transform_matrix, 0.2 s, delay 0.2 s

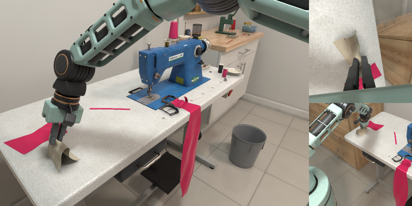R 724 250 45, 5 41 -91, 12 90 41, 6. Camera 237 392 425, 57 -66 -48, -75 -66 2
matrix: -0.992 0.117 0.050 0.724 0.127 0.904 0.409 0.250 0.003 0.412 -0.911 0.045; gripper: 0.006

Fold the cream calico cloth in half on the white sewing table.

matrix: -0.992 0.096 0.085 0.724 0.128 0.739 0.661 0.249 0.001 0.667 -0.745 0.075; gripper: 0.000
